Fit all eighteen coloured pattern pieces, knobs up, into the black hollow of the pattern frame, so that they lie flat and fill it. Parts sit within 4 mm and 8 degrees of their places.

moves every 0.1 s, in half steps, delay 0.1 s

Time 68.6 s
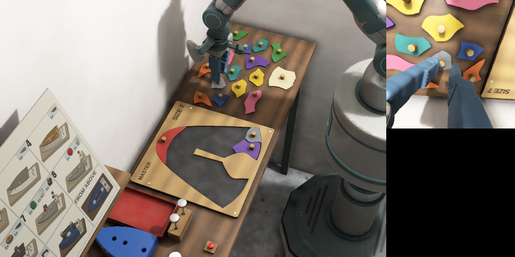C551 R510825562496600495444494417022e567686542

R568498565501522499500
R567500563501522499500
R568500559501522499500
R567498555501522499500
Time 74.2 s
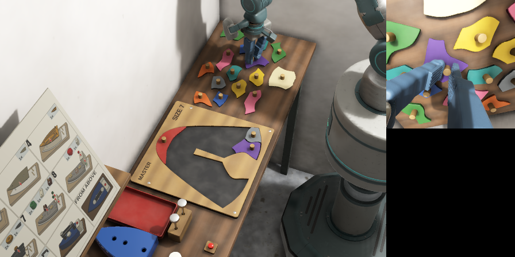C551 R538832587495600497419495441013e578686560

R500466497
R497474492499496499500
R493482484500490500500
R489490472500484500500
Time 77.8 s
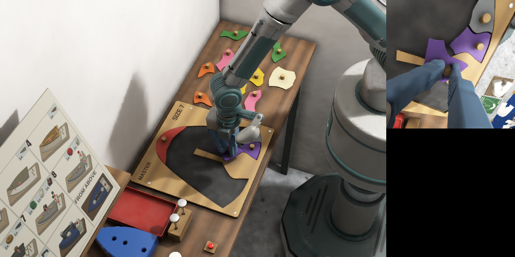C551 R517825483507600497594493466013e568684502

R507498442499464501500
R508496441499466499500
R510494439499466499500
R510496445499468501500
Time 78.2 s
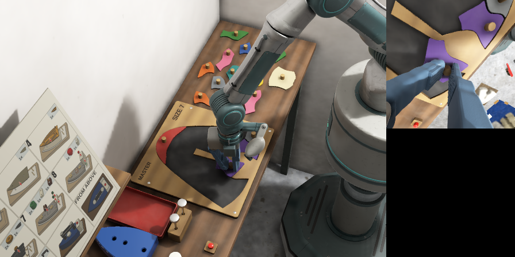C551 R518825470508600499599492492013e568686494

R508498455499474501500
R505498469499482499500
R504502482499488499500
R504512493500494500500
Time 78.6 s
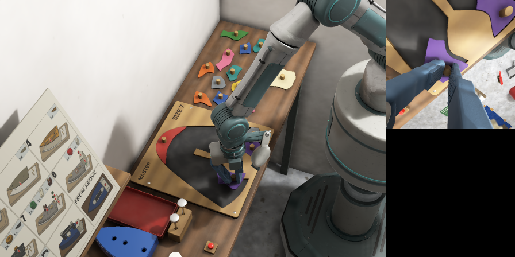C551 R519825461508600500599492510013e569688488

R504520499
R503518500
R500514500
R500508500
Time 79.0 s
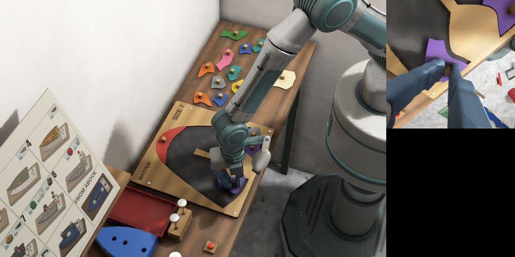C551 R519829460508600501599492512013e567690486

R501504501
R503500500
hold
hold
hold
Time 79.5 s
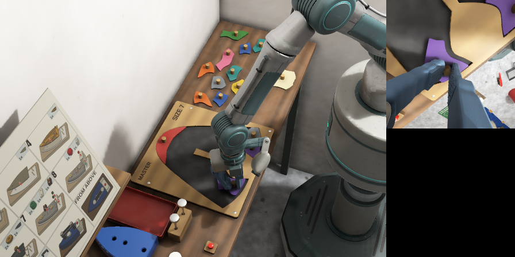C551 R519831460508600500599492512013e566691486

hold
hold
R501496504
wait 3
R504498501
R509500503499500501500
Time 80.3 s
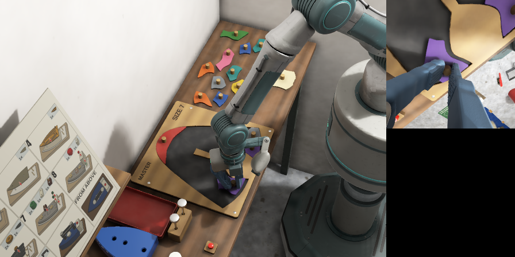C551 R519831460508600500599492512013e566691486

R510500501
R507502501
R503504500
R501504501
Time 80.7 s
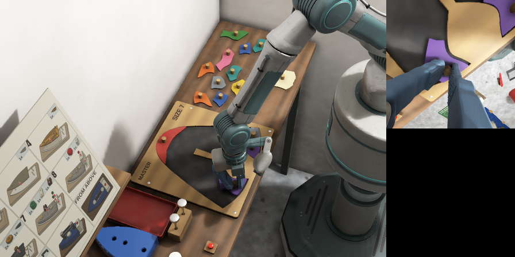C551 R520832461507600500599493512013e566691486

R501504501
R503504500
R503502500
R504500501
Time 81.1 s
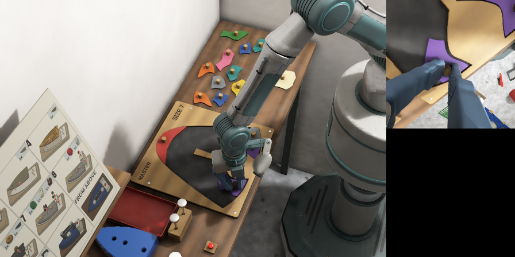C551 R520833460507600500599493512013e566692486

R506498503
R501498501
hold
hold
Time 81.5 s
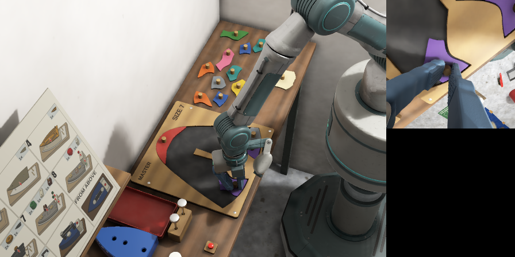C551 R520833461507600500599493512013e566691486

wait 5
R504498501
hold
hold
R504498501
hold
R504498501
R506498503
hold
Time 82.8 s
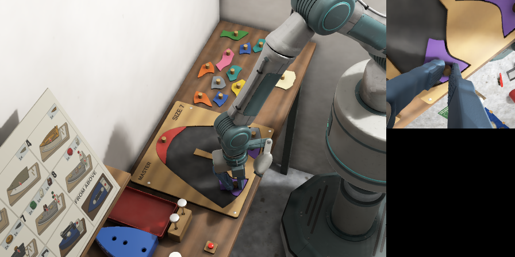C551 R520833461507600500599493512013e566691486

R500498500
R500498500
hold
hold
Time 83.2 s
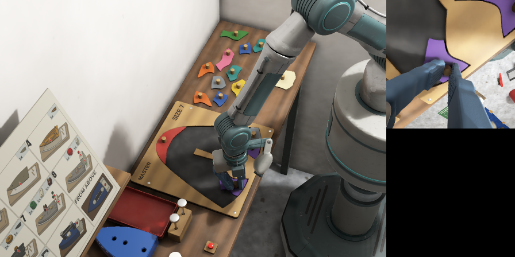C551 R521833461507600500599493512013e566691486

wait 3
R503496500
R504496501
hold
R504496501
R504496501
hold
hold
R504498501
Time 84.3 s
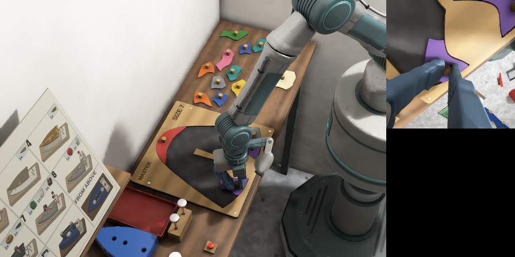C551 R521833461507600500599493512013e566691486

R506500500500498500515
R506500500500498500505
hold
hold
hold
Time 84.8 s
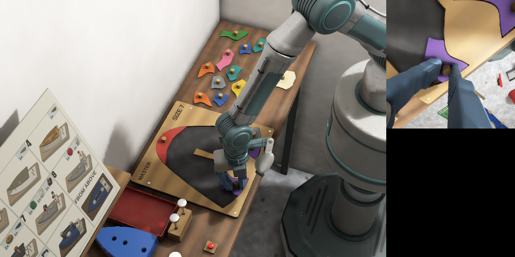C551 R521833461507600500599493512018e566691486

R504496501
R504492501
R504484501
R504478501
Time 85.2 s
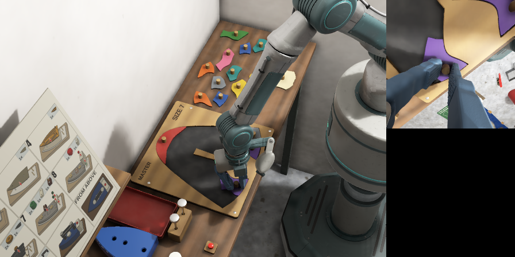C551 R522832461507600500599493512018e567691486

R503472503
R501470501
R501480501
hold
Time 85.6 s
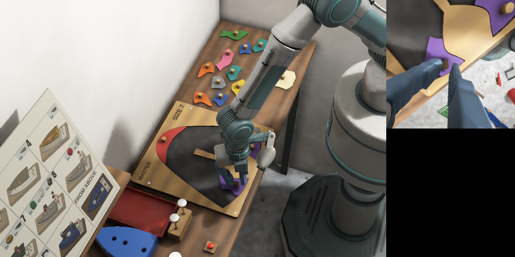C551 R522827461507600500599493512018e569687487

hold
R503490511500504500504
R506482525500508500500
R507484549499512501500
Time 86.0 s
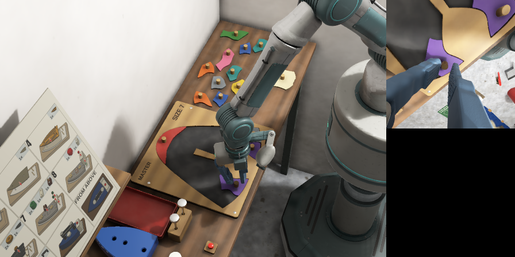C551 R522826463507600500599493511022e570687488

R506494571500516500500
R512498588500520500500
R520498596501524501500
R528494600501526501500
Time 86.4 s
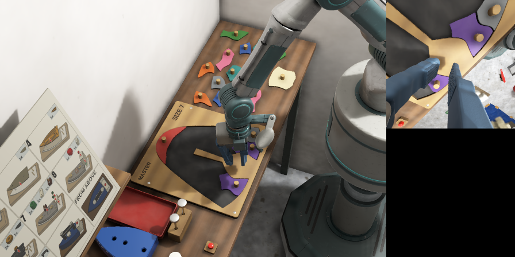C551 R524825479507600498600493497022e571683496

R529494602501526501500
R529496599503524500500
R529496596503524500500
R529496593503526500500
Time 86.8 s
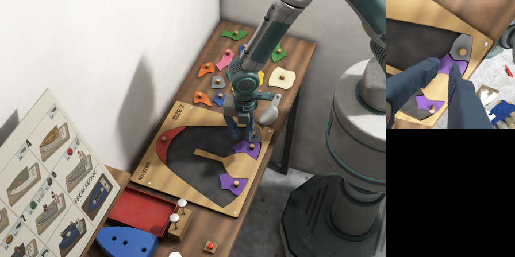C551 R530824500506600497597493478022e574678508

R530496592503526500500
R533498589503524500500
R537502587501524501500
R543504587501524499500
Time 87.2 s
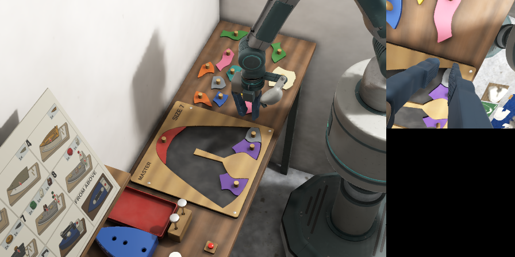C551 R536824520505600496591494460022e577676519

R546504587501526499500
R547500583503526500500
R547496580503524500500
R547496577503524500500
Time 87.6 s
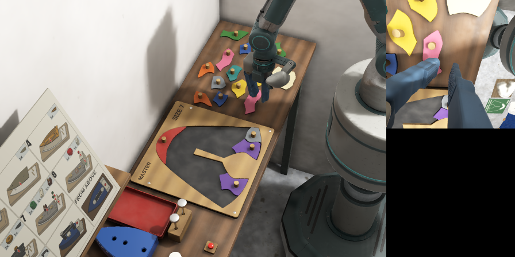C551 R546825538504600495582494443022e580674531

R547498577503526500500
R550496575503526500500
R553496569503524500500
R548496559503522497500
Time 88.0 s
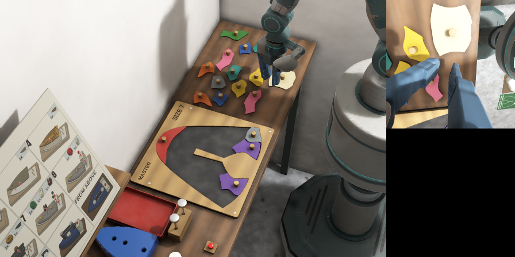C551 R556825555503600495569494428022e587673541

R540498551503518497500
R529502537503512500500
R520508522503508500500
R510512507
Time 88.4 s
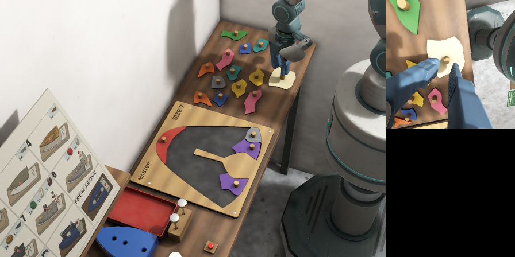C551 R564825565502600495560495420022e591672547

R503516500
R503516497
R503510500
R504506499
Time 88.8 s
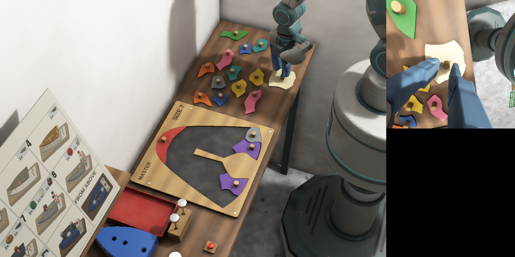C551 R565829565503600496559495420022e589674550

R501504499
hold
hold
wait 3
R500498497
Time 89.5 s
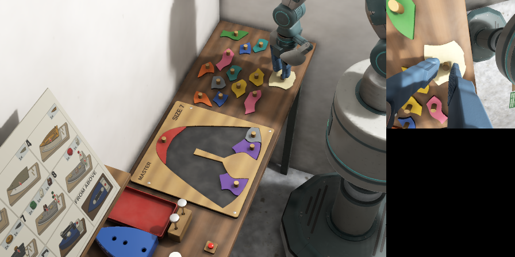C551 R565830565503600496559495420022e588675551

hold
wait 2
R503500497
R503502497
R501504499
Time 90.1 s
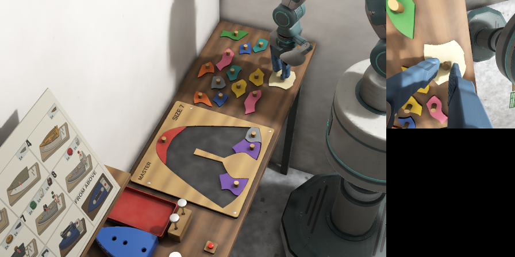C551 R565830565503600496559495420022e587675550

R501508499
R501510499
R501510499
R501508499
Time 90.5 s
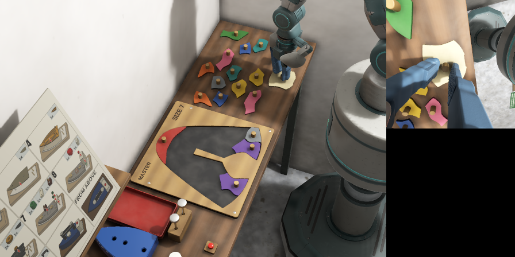C551 R565832565503600496559495420022e586677552

R500506500
R500506500
R501504499
R501502499
